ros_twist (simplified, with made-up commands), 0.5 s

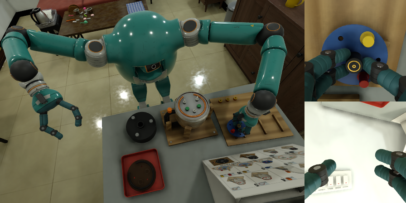R 478 -323 322, 75 39 -54, -46 89 0, 50, tips 0 -34 146, 12 33 147, -12 33 147. L 518 351 48, -1 0 -100, 100 -8 -1, 13, tips 0 16 145, 12 -14 147, -12 -14 146. Base. Camera 745 -34 784, -54 1 -84, 19 97 -11

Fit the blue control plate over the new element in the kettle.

right_twist: {linear: {x: 0.000, y: 0.000, z: 0.000}, angular: {x: 0.00, y: 0.00, z: 0.00}}
right_gripper: {position: 0.050}
right_thumb: {thumb_x: 0.000, thumb_y: 0.000, thumb_z: 0.000}
right_index: {index_x: 0.000, index_y: 0.000, index_z: 0.000}
right_middle: {middle_x: 0.000, middle_y: 0.000, middle_z: 0.000}
left_twist: {linear: {x: 0.000, y: 0.000, z: 0.011}, angular: {x: 0.00, y: 0.00, z: 0.00}}
left_gripper: {position: 0.000}
left_thumb: {thumb_x: 0.000, thumb_y: -0.001, thumb_z: 0.000}
left_index: {index_x: 0.000, index_y: 0.000, index_z: 0.000}
left_middle: {middle_x: 0.000, middle_y: 0.000, middle_z: 0.000}
cmd_vel: {linear: {x: 0.000, y: 0.000}, angular: {z: 0.000}}
